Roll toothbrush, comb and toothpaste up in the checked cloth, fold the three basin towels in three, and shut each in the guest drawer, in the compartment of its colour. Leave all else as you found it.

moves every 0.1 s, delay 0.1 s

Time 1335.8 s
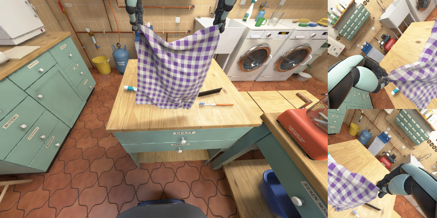C550 R536518329489599503498497600000t511547602i519542605m503536604e599496264 L481518331499600506490505401000t512460601i519451605m504450604e418489266 E497534

hold
hold
hold
hold
hold
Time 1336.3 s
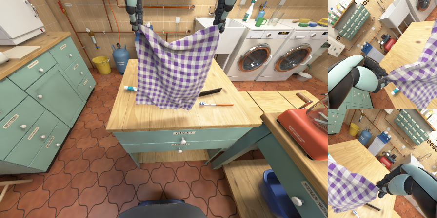C550 R536518329489599503498497600000t511547602i519542605m503536604e599496264 L481518331499600506490505401000t512460601i519451605m504450604e418489266 E497534

hold
hold
hold
hold
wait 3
R501499492499500498500 L499500492498500500500
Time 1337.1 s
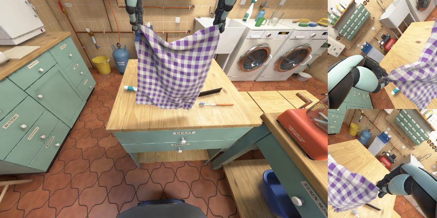C550 R536518329489599503498497600000t511547602i519542605m503536604e599496264 L481518331499600506490505401000t512460601i519451605m504450604e418489266 E497534

R502499485498499497500 L499501484496500500500
R501499481497499498500 L499500481496500500500
R501500480497499498500 L499500481496500500500
R502500482497499497500 L500500482495500501500
R502500483496499497500 L500500483495500501500
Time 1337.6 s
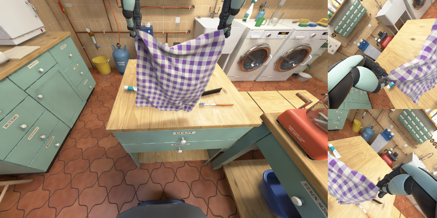C550 R538519321493600499496501600000t511547602i519542605m503536604e601496262 L480520323499600499490499400000t512460601i519451605m504450604e416488264 E497534

R502500483496498497500 L500500483495500500500
R502500482497498497500 L499500482495500500500
R502502482496499498500 L499501482495500500500e497503502
R501505481494500499500 L500504481494500501500e498504503
R500506481493500499500 L501506482494500501500
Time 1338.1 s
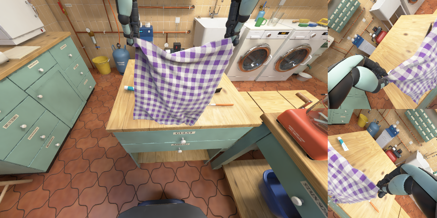C550 R539520312498600491494509599000t511547602i519542605m503536604e603495259 L480521314498599490490490401000t512460601i519451605m504450604e414487262 E497534

R500506481494500499500e502503501 L502506482494500500500
R500506481494500499500 L501506482493500500500e499502503
R501506482494500499500 L501507482494500501500e498506506
R501509489495500500500 L500510488496500500500
R500513497497500500500 L499513496497500500500
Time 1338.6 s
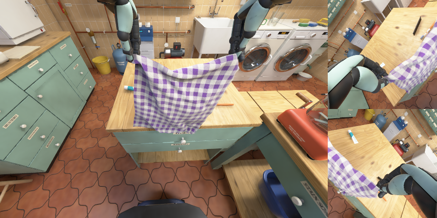C550 R539524302499598480494520598000t511547602i519542605m503536604e605495257 L481525304496598479491479403000t512460601i519451605m504450604e413487262 E497534

R500515499 L500515500
R500516499499500500500 L501516500498500500500
R499516498498500500500 L501516498498500500500
R499515500 L500516500
R499513508 L498514509
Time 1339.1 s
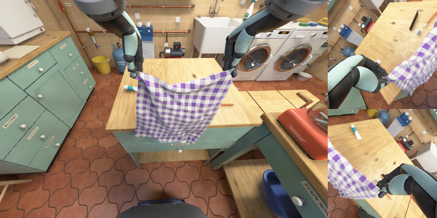C550 R539533301499597477494523597000t511547602i519542605m503536604e606498258 L481535304496597475491475404000t512460601i519451605m504450604e412490264 E497534

R498511517501501500500 L497512517501500500500
R498511522502501500500 L497512521502500500500
R498512521503500500500 L497512521503499499500
R499512521503500500500 L497512519503499499500
R500511521503501500500 L498510519503500500500
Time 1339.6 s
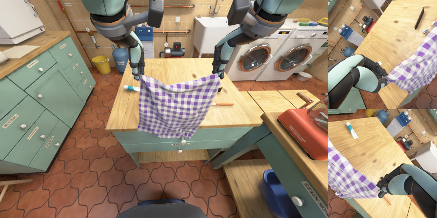C550 R539541312499598479495521598000t511547602i519542605m503536604e605501263 L480542314497597478491478403000t512460601i519451605m504450604e413495269 E497534

R499510521503501501500 L498510520503500500500
R499510520503501501500 L498511521503499500500
R499513519503501500500 L498512520503499500500
R499515518504500500500 L499513519503499499500
R498515518504500500500 L499514519503499499500
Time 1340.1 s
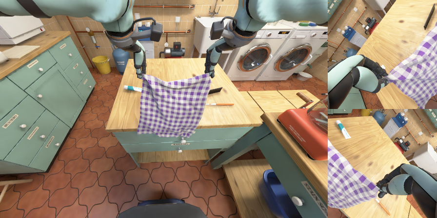C550 R539549324498599484496516599000t511547602i519542605m503536604e602505269 L480550326497598482492482402000t512460601i519451605m504450604e414501275 E497534

R496515517503501500500 L498514519504500500500
R497515517503501501500 L499513518504500500500
R498514518504500501500 L500513518503499500500
R499513518504500500500 L499514518503499500500
R500513518503501500500 L499515518504500499500
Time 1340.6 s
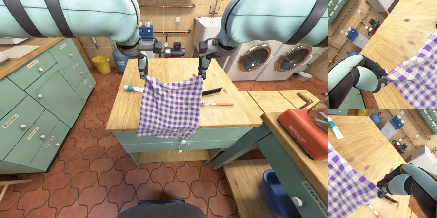C550 R538558335498599489497510599000t511547602i519542605m503536604e600510275 L480558337498599487494487401000t512460601i519451605m504450604e416507280 E497534

R499514517503501500500 L498515516503499499500
R499515516503501500500 L498515514502499500500
R499515515e492508510 L498515513502499500500
R499516514502501500500 L498516513503499500500
R499515514503502500500 L498515514503499500500
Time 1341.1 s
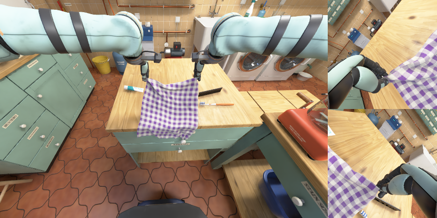C550 R538567345498600493499507600000t511547602i519542605m503536604e597515280 L479568347498600492495491400000t511460601i519451605m504450604e418514284 E497534

R498515514 L499516514502499500500
R499516513502501501500 L499516514502499500500
R499517513502501501500 L499516513502499500500
R500516512502501500500 L500516511502499499500
R500516510503500500500 L500515510
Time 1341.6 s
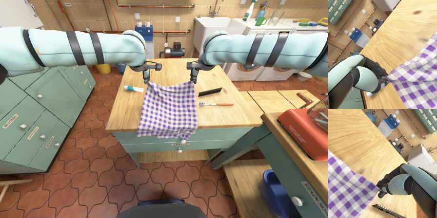C550 R537578353497600496501504600000t511547602i519542605m503536604e594520285 L479577355498600495497495400000t511460601i519451605m504450604e421521288 E497534

R499516510 L499515510502500500500
R498515510502500500500 L498516510503500500500
R498515510502500500500 L498517510
R499517510502500500500 L499516509502500500500
R500515509502500500500 L499515508503500500500
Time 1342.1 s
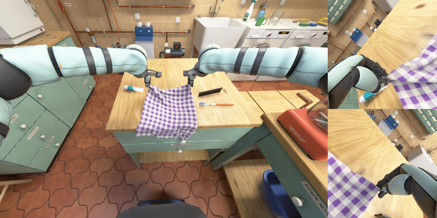C550 R537588360497600499501501600000t511547602i519542605m503536604e591527288 L479587362499600498497498400000t511460601i519451605m504450604e423528291 E497534

R500513507503500500500 L499514507503500500500
R500512506503500500500 L498512506503500500500
R500511505503500500500 L498511505
R500506503 L499506502
L500501499501500500500
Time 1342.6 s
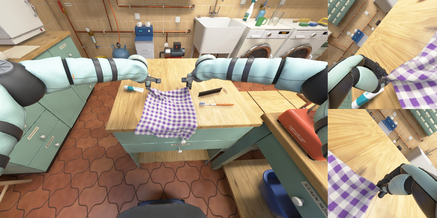C550 R537596364497600504501496600000t511547602i519542605m503536604e589532291 L478595366499600501497501400000t511460601i519451605m504450604e425534292 E497534

hold
hold
L500498499
hold
hold
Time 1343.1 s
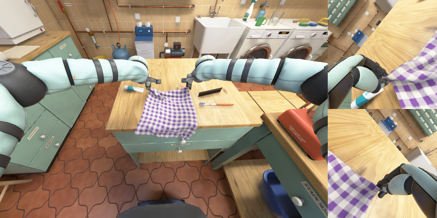C550 R537596365497600504501496600000t511547602i519542605m503536604e589533291 L478595366499600502497502400000t511460601i519451605m504450604e425535292 E497534

hold
R499499501498502500500 L499500500499499500500
R499501504497504500500 L498502501498497500500
R500502506497505500500 L498503501497497500500
R500502506497505500500 L498503501497497500500
R500502506496505500500 L498502501497497500500
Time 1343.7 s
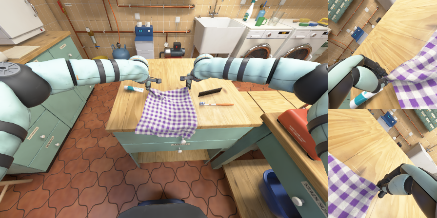C550 R537597367497600500506500600000t511547602i519542605m503536604e586534292 L478597367498600499500499400000t511460601i519451605m504450604e427536293 E497534

R499502505496505500500 L498502501498497500500
R499501506497505500500 L499502501498496499500
R499501507497506500500 L499503501498496499500
R500502507497507500500 L499503500498496500500
R500502506498506500500i497482491 L498502501498496500500
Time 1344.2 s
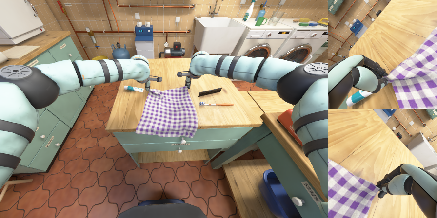C550 R536598371496600493516508598000t511548602i519541605m503536604e579536295 L477599368500600494507494400000t511460601i519451605m504450604e430537294 E497534

R500501503499504500500i498488494 L499501500499497500500
hold
Ri498486493 L499498498
hold
hold
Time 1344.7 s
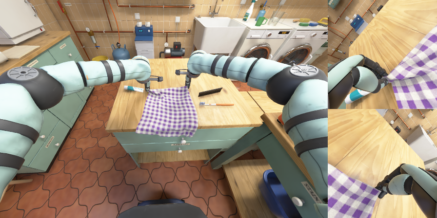C550 R536599373495599491522510597000t511550600i518538604m504534603e575538296 L477600368500600492511492401000t511460601i519451605m504450604e431538294 E497534

hold
hold
R500498498
hold
hold
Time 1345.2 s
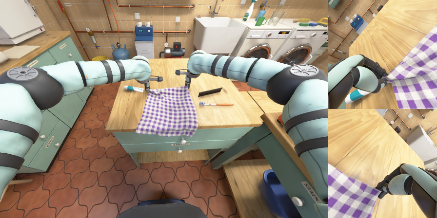C550 R536599373495599491522510597000t511550600i517537604m504534603e575538296 L477601368500600492511492401000t511460601i519451605m504450604e431538294 E497534

hold
R500499501
R499499503500501500500
R498499504500502500500
R497500504
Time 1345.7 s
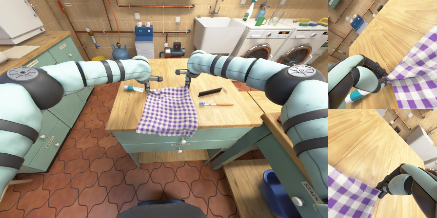C550 R536600374495599491523510597000t511550600i517537604m504534603e574538296 L477600368500600492511492401000t511460601i519451605m504450604e431538294 E497534

R498500504500501500500
R498499504501502500500
R499498502501501500500
hold
hold
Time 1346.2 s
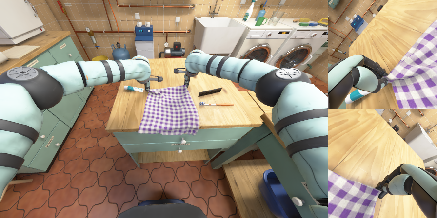C550 R535600377495599491525510596000t511550600i517537604m504534603e570540297 L477601368500600492511492401000t511460601i519451605m504450604e431538294 E497534

hold
hold
hold
hold
R500499498 L500499500
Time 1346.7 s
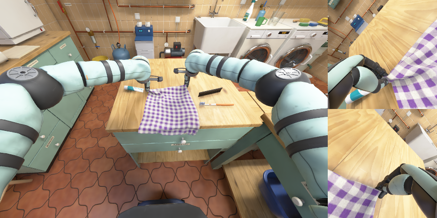C550 R535600377495599491525510596000t511550600i517537604m504534603e570540297 L477600368500600492511492401000t511460601i519451605m504450604e431538294 E497534

R500500499 L499500502t504486493
R500499500t504505497i499492496m500500499 L499499502t503491496i498510496m500505498
R500498500t502497501i500498499m500502501 L499498501t502504501i499503499m500501500
R500497500t502483504i501510503m500511503 L499498500t501515503i499495500m500497501
R500496500t502485505i501506502m500509503 L499498500t502514503i500497500m500498501
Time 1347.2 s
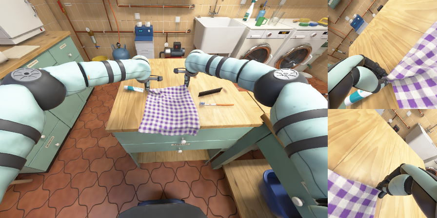C550 R535601377495599491525510596000t511550600i517537604m504534602e570541298 L477601369500600492511492401000t511460601i518451605m504450604e432539294 E497534

R501496500t502476504i501515502m499512502 L499498501t501519502i499490501m500492501
R501497500t502477506i501511502m500511504 L499498501t500507501i500497501m500498501
R500497500t502468506i501519502m499518505 L500498501t500508500i500493500m500493500
R500496499t503467507i501520504m499519507 L499497501t500501500i500499500m500498500
R500490497502497500500t503457506i501528504m500524507e500495500 L498491499501501500500t500506500i500493500m500493500
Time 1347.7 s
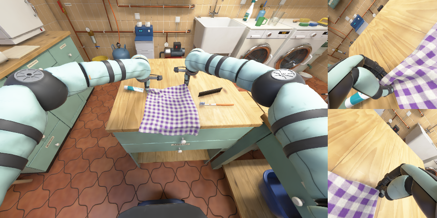C550 R536600379495599491525510596000t512548598i517537601m504535599e568541298 L476601371500600492511492401021t513478605i518444606m504444606e433540294 E497534

R501484496504494500500t504458508m500527509 L498484496503503500500t500501500i500498500m500499500
R502480496505493499500t506452507i500536504m500535508 L498480495503503500500t500506500i500493500m500494500e494489498
R502479496504492499500t506451509i500537505m501537510 L497481496503503500500t500502500i500499500m500499500
R502480496504492500500t506444507i499544504m501544508 L498481498503503501500t500507500i500494500m500493500
R502483496504493500500t506438507i498547503m502543508 L499482499503503501500i500495500
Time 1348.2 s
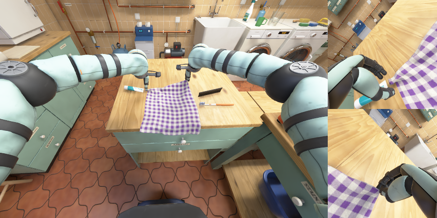C550 R537592378497600497515503599000t513549594i518539598m504540596e574536296 L475593370499600496507496400033t513483604i518437605m504438606e429534293 E497534

R501488497t507436506i498548503m501539508 L499488499
R500494498501499500500t510436506i497549503m500520507
Rt509464499i497525500m499492501
Rt499511500i500488502
Rt494523502i502479503m500492501
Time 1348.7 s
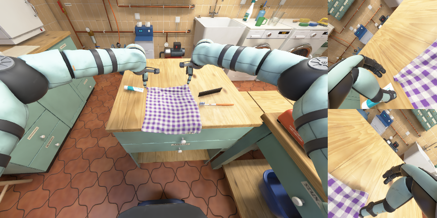C550 R537588377497600501508499600074t521491603i515585602m504570604e578533295 L475589371498600499504499400043t512488604i518433605m504433606e428532292 E497534

Rt495521501i503482502m500496500
Rt497512500i502490500
Rt497506500
hold
R501499497500499500500t498500500i500499500 L499498498t500501500m500499500
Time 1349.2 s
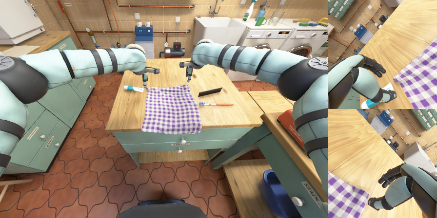C550 R537588377497600501508499600036t514515605i518563605m504563605e578533295 L475589371498600499504499400043t512488604i518432605m504433606e428532292 E497534

R511498492500496500500t500501500i500498500m500499500 L495497497501501500500
R522497486500494500500t500506499i500495500m500497500 L492495496501502500500i500499500
R526496483500492500500t500503500i500499500m500499500 L491495496502503500500
R528495483500492500500t500501500 L490495496502503500500t500501500
R527495483499492500500 L489495496502503500500
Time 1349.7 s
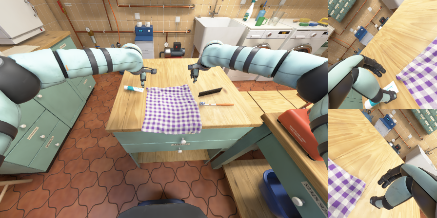C550 R545587373497600501499499600029t513519604i518560605m504561605e588532291 L472588370498600501501501400044t512489604i518432605m504432606e424531291 E497534

R527496483499492500500e524498486 L489495496502503500500t500501500i500499500m500499500
R527498483500492500500 L489495495501503499500
R527498483500492500500i500499500m500499500 L489495495501502499500t500501500i500499500
R527496485499492500500 L489495496502502500500
R524495487499492500500 L490495497502503500500
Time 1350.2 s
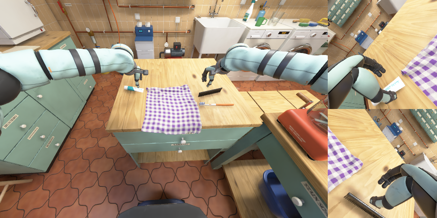C550 R561587364497600501484499599031t513518605i518561605m504562605e604531281 L466586369499600504496504400046t512490604i518431605m504431606e416530289 E497534

R514497492
R504498497
L499499499
hold
R499498498
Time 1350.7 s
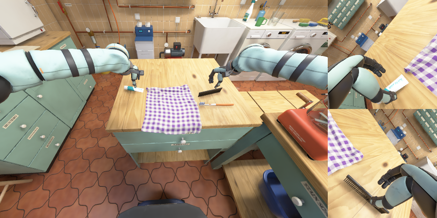C550 R568586361497600500477500597030t513518605i518560605m504561605e609532277 L464585368499600506494506400047t512491604i518431605m504431606e413530288 E497534

hold
R500501499t500501500
R501506500500499500500
R501509500m500499500
R500510500
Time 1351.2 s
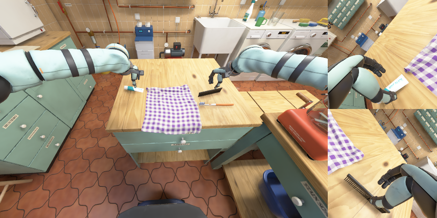C550 R568587361497600500477500597030t513518605i518560605m504561605e609532277 L464585368499600506494506400047t512491604i518431605m504431606e413530288 E497534

R500511500i500499500
R500510500
R500508500
R500506499
R499504499
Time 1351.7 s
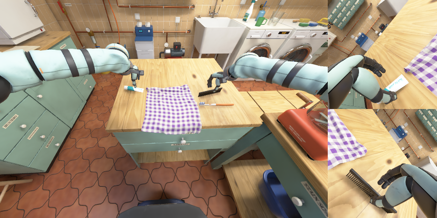C550 R569594362497600500476500597028t513518605i518559605m504560605e609535278 L464585368499600506494506400047t512491604i518431605m504431606e413530288 E497534

R499503499
R499504498
R499504498
R499503499
hold
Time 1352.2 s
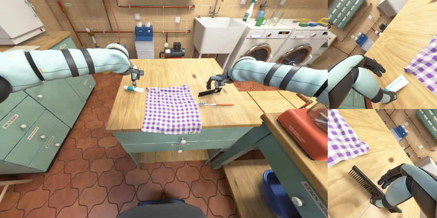C550 R569597361497600500476500597028t513518605i518559605m504560605e609537278 L464585368499600506494506400047t512491604i518431605m504431606e413530288 E497534

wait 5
R499497499
hold
hold
R499499498
Rt500503500i500498500m500497500
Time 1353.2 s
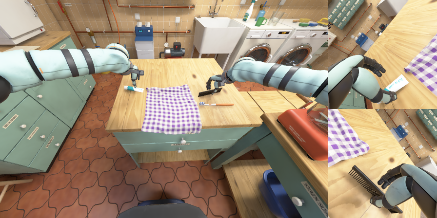C550 R569597362497600500476500597028t513518605i518559605m504560605e608537278 L464585368499600506494506400047t512491604i518431605m504431606e413530288 E497534

Rt500505500i500496500m500495500
Rt500506500i500496500
Rt500505500i500496500m500495500
Rt500505500i500495500m500495500
Rt500505500m500495500
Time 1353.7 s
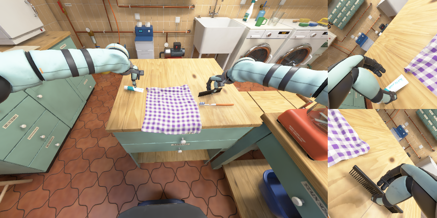C550 R569598362497600500476500597018t513524605i518555605m504555605e608537278 L464585368499600506494506400047t512491604i518431605m504431606e413530288 E497534

Rt500505500i500495500m500495500
Rt500505500i500495500m500495500
Rt500505500i500495500m500495500
Rt500505500i500495500m500495500
Rt499505500i500495500m500495500
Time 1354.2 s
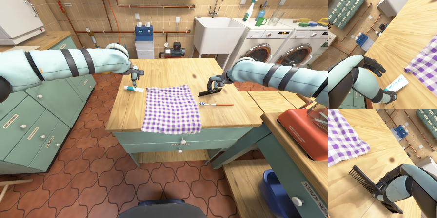C550 R569598362497600500476500597005t513530605i518548605m504547605e608537278 L464585368499600506494506400047t512491604i518431605m504431606e413530288 E497534

Rt499501500i500494500m500500499
Rt500507497i500496498m500498498
Rt501514494i499493496m500496497
Rt502520492i499491495m500494498
Rt502518493m500494498
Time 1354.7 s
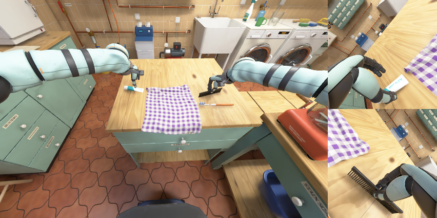C550 R569598362497600500476500597001t513532605i518545605m504546605e608537278 L464585368499600506494506400047t512491604i518431605m504431606e413530288 E497534

hold
Rm500494497
hold
R499497499
R498494498
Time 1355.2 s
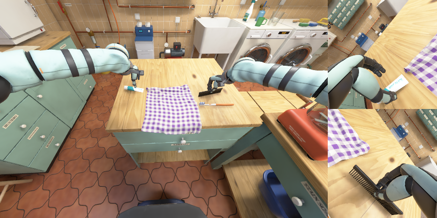C550 R569598362497600500476500597000t513533604i518545605m503546605e608537278 L464585368499600506494506400047t512491604i518431605m504431606e413530288 E497534

R498491498
R498490498
R496489497
R490489496502501501500
R483490495503503501500e495493503
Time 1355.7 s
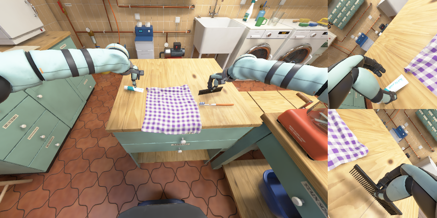C550 R567594361497600500476500597000t513533604i518545605m503545605e608535278 L464585368499600506494506400047t512491604i518431605m504431606e413530288 E497534

R481490493503503501500
R480489493504503501500
R481489493504503501500
R481491493504503501500
R476495491506504501500
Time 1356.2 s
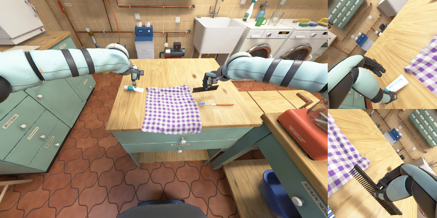C550 R558589359495600507482493598000t513533604i518545605m503545605e608532278 L464585368499600506494506400047t512491604i518431605m504431606e413530288 E497534

R468498490507504502500
R464500490508504501500
R463502490509505501500
R464502489509505502500
R465502489508504502500e480508515
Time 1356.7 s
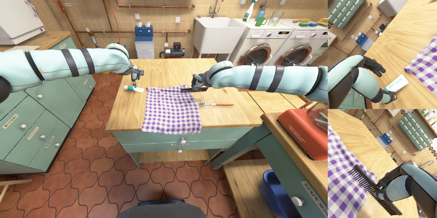C550 R540589355495598521490479597000t513533604i518545605m503545605e603533282 L464585368499600506494506400047t512491604i518431605m504431606e413530288 E497534

R465501489508504501500e476508516
R465500489509504501500e474510517
R465500490509505501500 Le503500502
R467500492508504501500
R476500495506502501500
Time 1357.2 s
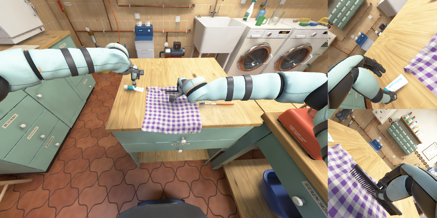C550 R520590350495593537499463593000t513533604i518545605m503545605e591537291 L464585368499600506494506400047t512491604i518431605m504431606e413529288 E497534

R485505496503501501500
R490508496503500500500
R492508497
R495504498501500500500
hold
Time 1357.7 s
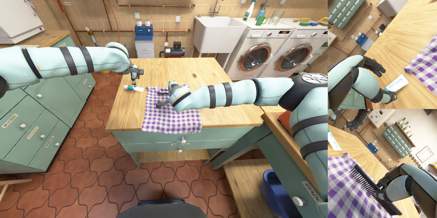C550 R511594349495590544501456590000t513533604i518545605m503545605e583542294 L464584368499600506494506400047t512491604i518431605m504431606e413529288 E497534

hold
hold
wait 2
R502499500i498489495m501494497
hold
hold
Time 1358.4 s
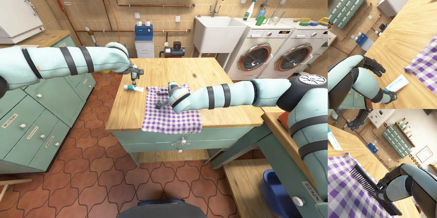C550 R511595349495590544501456590000t513533604i517545605m503545605e583543294 L464585368499600506494506400047t512491604i518431605m504431606e413529288 E497534

Rt503516494i500490496
hold
hold
R500500498501497500500
R500502498502493500500
